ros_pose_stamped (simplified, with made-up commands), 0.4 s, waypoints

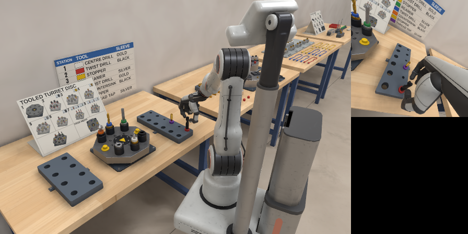R 380 -380 98, 3 7 -100, 87 -50 -1, 22, tips 24 37 155, 24 97 156, 9 62 105, -14 57 94, -30 55 85. Base. Camera -131 803 855, 39 -78 -50, -89 -45 1
pose: {position: {x: 0.3801, y: -0.3805, z: 0.0982}, orientation: {x: -0.865, y: -0.501, z: -0.028, w: 0.023}}
gripper: {position: 0.0217}
thumb: {thumb_x: 0.0236, thumb_y: 0.0365, thumb_z: 0.1545}
index: {index_x: 0.0239, index_y: 0.0969, index_z: 0.1563}
middle: {middle_x: 0.0092, middle_y: 0.0622, middle_z: 0.1052}
ring: {ring_x: -0.0141, ring_y: 0.0572, ring_z: 0.0938}
little: {little_x: -0.0300, little_y: 0.0554, little_z: 0.0848}
base: {forward: 0.0000, left: 0.0000, turn_left: 0.000}

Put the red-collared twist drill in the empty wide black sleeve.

pose: {position: {x: 0.3808, y: -0.3789, z: 0.0819}, orientation: {x: -0.865, y: -0.500, z: -0.025, w: 0.020}}
thumb: {thumb_x: 0.0234, thumb_y: 0.0368, thumb_z: 0.1546}
index: {index_x: 0.0236, index_y: 0.0971, index_z: 0.1560}
middle: {middle_x: 0.0093, middle_y: 0.0622, middle_z: 0.1046}
ring: {ring_x: -0.0140, ring_y: 0.0572, ring_z: 0.0935}
little: {little_x: -0.0297, little_y: 0.0557, little_z: 0.0845}
base: {forward: -0.0001, left: -0.0002, turn_left: 0.000}
